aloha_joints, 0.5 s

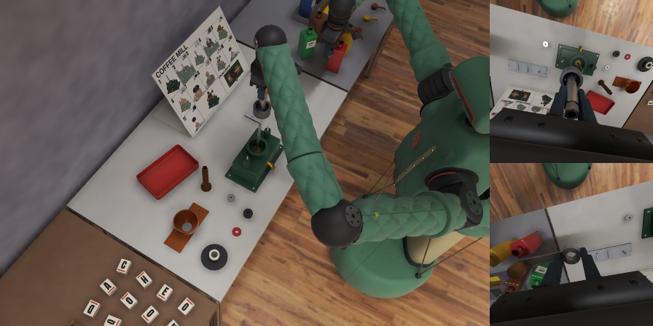R joints 116 67 -84 130 -62 106 -91, 509 -303 242, 0 0 -100, 38 93 0, 34. L joints 122 29 -92 93 119 -102 45, 717 36 360, 0 0 -100, 38 93 0, 21. Torso joints 480. Camera 691 897 1384, 4 -51 -86, -99 -15 4
[2.138, 0.505, -1.600, 1.628, 2.075, -1.776, 0.779, 0.19, 2.033, 1.174, -1.464, 2.273, -1.084, 1.845, -1.580, 0.30, 0.480]

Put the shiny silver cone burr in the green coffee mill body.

[2.131, 0.565, -1.614, 1.678, 2.063, -1.768, 0.765, 0.00, 2.032, 1.175, -1.465, 2.272, -1.085, 1.847, -1.582, 0.00, 0.480]
